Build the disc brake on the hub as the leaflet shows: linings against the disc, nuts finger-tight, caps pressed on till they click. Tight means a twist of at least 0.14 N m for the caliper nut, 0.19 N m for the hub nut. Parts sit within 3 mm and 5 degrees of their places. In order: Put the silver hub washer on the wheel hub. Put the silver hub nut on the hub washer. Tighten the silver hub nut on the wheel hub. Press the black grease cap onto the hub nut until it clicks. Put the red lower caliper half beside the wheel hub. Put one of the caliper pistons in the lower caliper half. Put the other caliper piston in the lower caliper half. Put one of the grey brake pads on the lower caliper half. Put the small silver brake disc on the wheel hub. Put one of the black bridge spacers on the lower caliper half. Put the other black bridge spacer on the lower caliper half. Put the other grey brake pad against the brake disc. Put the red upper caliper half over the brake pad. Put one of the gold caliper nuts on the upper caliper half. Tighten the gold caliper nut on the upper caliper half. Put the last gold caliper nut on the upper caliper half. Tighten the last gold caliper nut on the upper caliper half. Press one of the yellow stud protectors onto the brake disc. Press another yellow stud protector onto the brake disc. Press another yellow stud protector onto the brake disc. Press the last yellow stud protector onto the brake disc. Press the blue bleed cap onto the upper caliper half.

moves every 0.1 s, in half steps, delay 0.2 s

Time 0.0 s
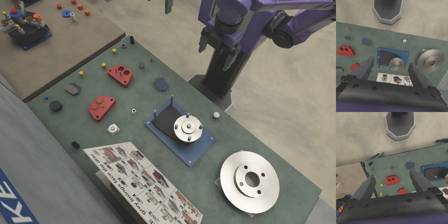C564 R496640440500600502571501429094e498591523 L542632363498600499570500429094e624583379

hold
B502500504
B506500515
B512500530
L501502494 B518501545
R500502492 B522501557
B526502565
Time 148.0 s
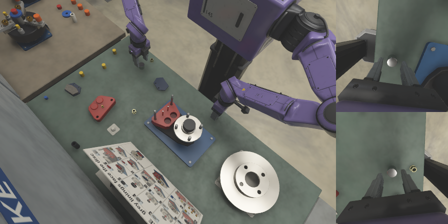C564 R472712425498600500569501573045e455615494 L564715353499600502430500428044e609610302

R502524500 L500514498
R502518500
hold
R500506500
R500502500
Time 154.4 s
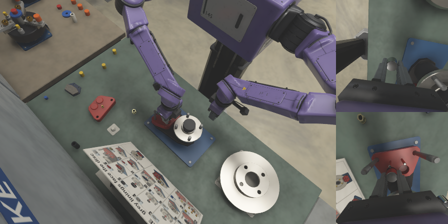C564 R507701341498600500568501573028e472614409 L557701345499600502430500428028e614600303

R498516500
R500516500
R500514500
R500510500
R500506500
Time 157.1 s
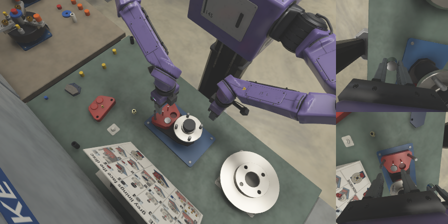C564 R499678347498600499575502566049e464599418 L557701345499600502430500428028e614600303

R411482556502536500505e461482573
R412496554502540500500e465490570
R412504552502542500504e468492567
R412508552502542500500e473496564
R415506548500542500505e477496563
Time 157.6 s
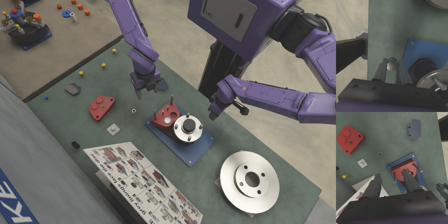C564 R481674358498600500590501544063e456595433 L557701345499600502430500428028e614600303

R415506548500542500500e480500561
R415504548500542500504e482500560
R415506550502542500500e485502558
R413510550502542500505
R413514550500542500500
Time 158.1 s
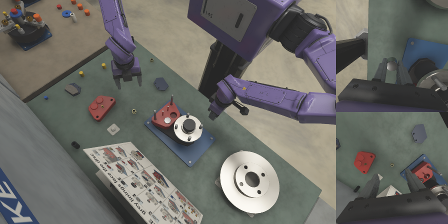C564 R464675369499600500599501515072e452595447 L557701345499600502430500428028e614600303

R413514550500542500504
R413512548500544500500e491510549
R413512548500544500505e494512544
R413512548502542500500e495512540
R414510546502542500504
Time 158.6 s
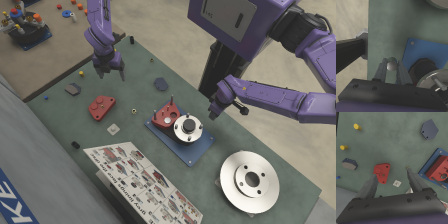C564 R446678379499600501599501484086e450597457 L557701345499600502430500428028e614600303

R414508546500542500500
R415510546500542500504
R422510544500538502500
R432508538500532502500
R451506528500524500500e499510514
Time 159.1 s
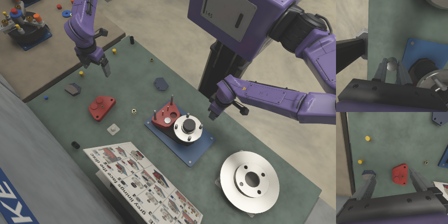C564 R429680388500600501589500455094e449598464 L557701345499600502430500428028e614600303

R467504517500516500500
R483502511502510500500
hold
hold
hold
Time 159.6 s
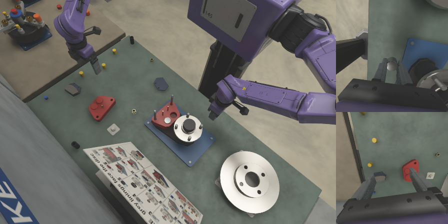C564 R422681392500600502583501444094e449599465 L557701345499600502430500428028e614600303

L496496501
L489488504
L475474509
L462462514
L448450521e452470505
L437440523e445464508
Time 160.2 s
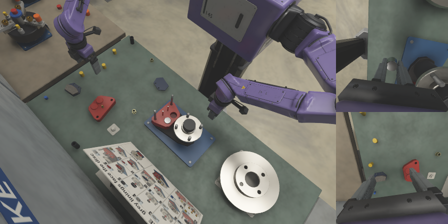C564 R422681392500600502583501444094e449599465 L555699346499600502431500428028e610598303

R500500500 L429436523e440462511
L422438519e437462514
L418446516e435468516
L415456511e434476518
L410464508e434482520
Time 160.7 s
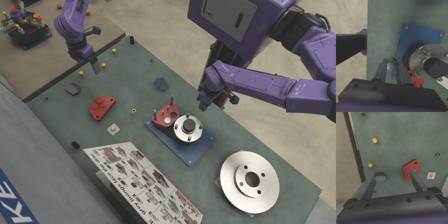C564 R422681392500600502583501444094e449599465 L541687350499600501430500428028e598590306

L407472503e434490520
L409484493e438502519
L415500485e443512514
L429522478e453524510
L444540477e460532505
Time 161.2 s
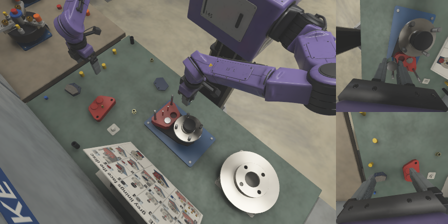C564 R422681392500600502583501444094e449599465 L522681351499600502430501428028e584588310

L466558480e467540501
L480568487e474542498
L494572492e478542499
L499570496e482540500
L502558498e488534499
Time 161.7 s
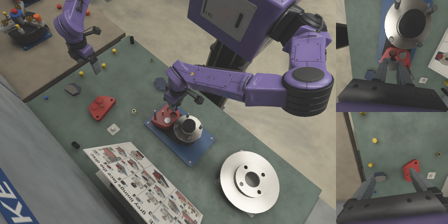C564 R422681392500600502583501444094e449599465 L512690347499600502430501428028e577596311

L502544500
L504530499
L504520499
L502510498
hold
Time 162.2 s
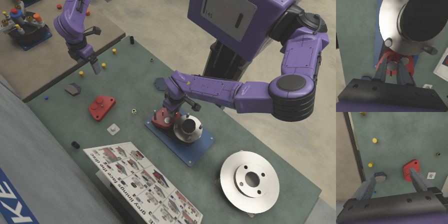C564 R422681392500600502583501444094e449599465 L513701347499600502430500428028e574601311

hold
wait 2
L502502500
L502506500
L502508498
L502512498
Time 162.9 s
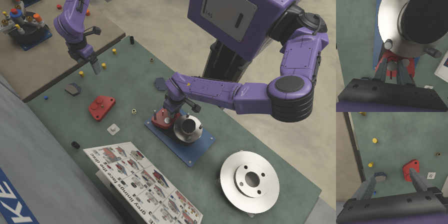C564 R422681392500600502583501444094e449599465 L513702347499600502430500428028e574602311

L500514498
L500514500
L500514500
L500510500
L500506500
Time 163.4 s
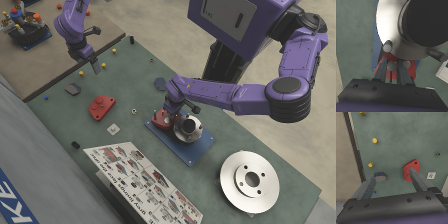C564 R422681392500600502583501444094e449599465 L513705347499600502430500428028e574603311

hold
hold
hold
L500504500500500500514
L500504500500500500508
hold
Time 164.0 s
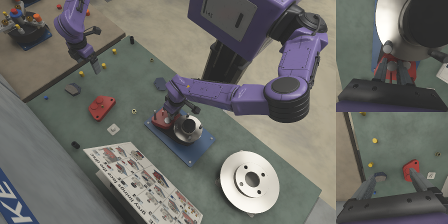C564 R422681392500600502583501444094e449599465 L513705347498600501430500428028e573603311

hold
L500500500
L500492500
L500476500
L498452500e513478497
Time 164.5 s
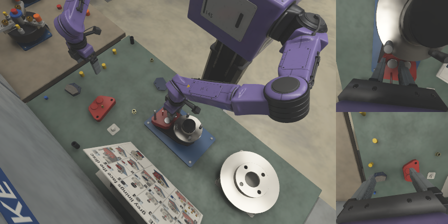C564 R422681392500600502583501444094e449599465 L513705347498600501430500428036e573603311

L498432502e519466496
L498416502e523456499
L502408500500498498500e527450500
L509408498500496498500
L519420490500488498504
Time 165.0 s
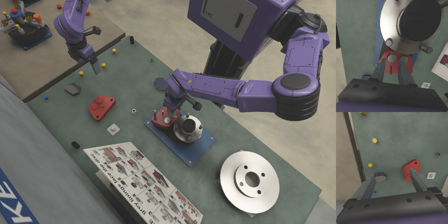C564 R422681392500600502583501444094e449600465 L513693347498600501430500428036e577596310

L535438483500482500500
L547458474500472500500
L559474466500464500500e569478485
L565484459500460498500e575486485
L570490456500458498500e581492486
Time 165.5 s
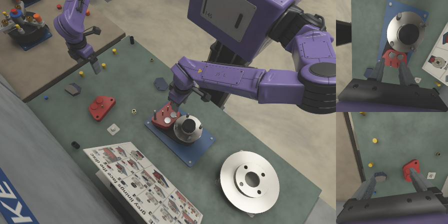C564 R422681392500600502583501444094e449599465 L518679344498600501440500420040e588587309

L570490455500456500504
L573490457500456500500
L573488457500456500500
L573490457500456498500
L572490455500456498504e594510503
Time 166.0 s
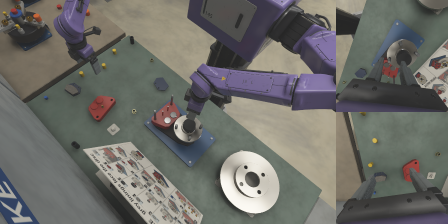C564 R422681392500600502583501444094e449599465 L533677334497600501467500406044e607585307

L572490453500456498500e595518505
L573492451500456498500e598526510
L577498452498456498500e601534517
L581504453498456498503
L583512451498456498500
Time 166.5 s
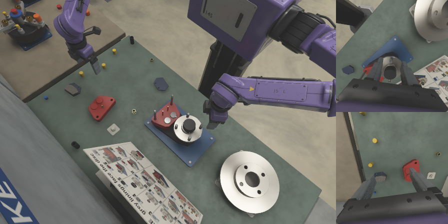C564 R422681392500600502583501444094e449599465 L548675324497600501498501400048e628589308

L584518447500456498500
L584526446500456498500
L584530446500456500500
L584530446498456500500e588650572
L586530446498458498503e572640580
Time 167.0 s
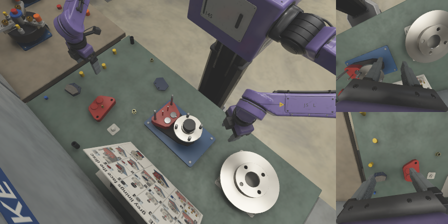C564 R422681392500600502583501444094e449600465 L566677313497600500530501405051e651609316

L589528444499456496500e555612582
L589528443499456496504
L587528442498456498500
L590528441498456498500
L592526441498454498500e523542561
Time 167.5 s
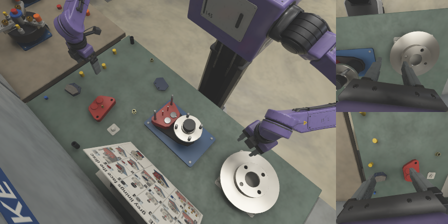C564 R422681392500600502583501444094e449599465 L583683302497600499558501418055e663633333

L592526441500454498500e517534553
L589528443500454498505e512530544
L584526446500458498500e508522535
L577524450498462498500e506518528
L564518461498470498500e503512521
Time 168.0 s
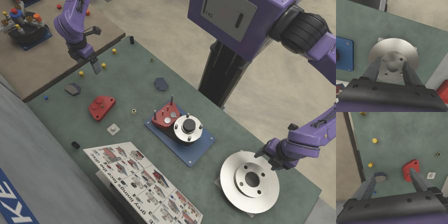C564 R422681392500600502583501444094e449599465 L601689290497600499581501441060e667641344

L547514474498478498500e501508515
L528508486500486498500
L514504493500494498503
hold
L502500498500500500496
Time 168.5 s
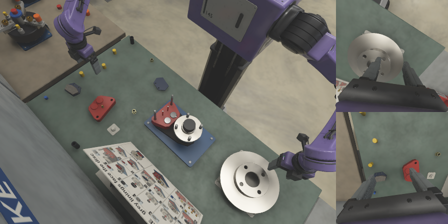C564 R422681392500600502583501444094e449599465 L612692283499600498590501457060e667642347

hold
hold
hold
hold
B505500500
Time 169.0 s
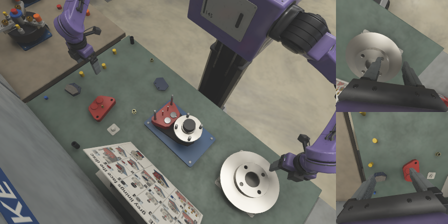C564 R422681392500600502583501444094e449599465 L613692283499600498590501457058e667642347

B516500500
B529500500
B536500500
L491504494500500498500 B532500500
B517500500
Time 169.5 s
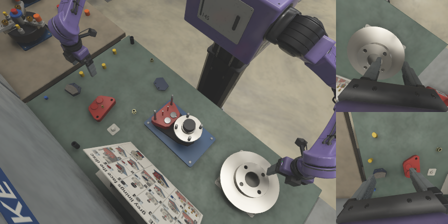C564 R415681385500600502583501444094e442599458 L605692276498600498590501457058e660642340

hold
hold
hold
hold
hold
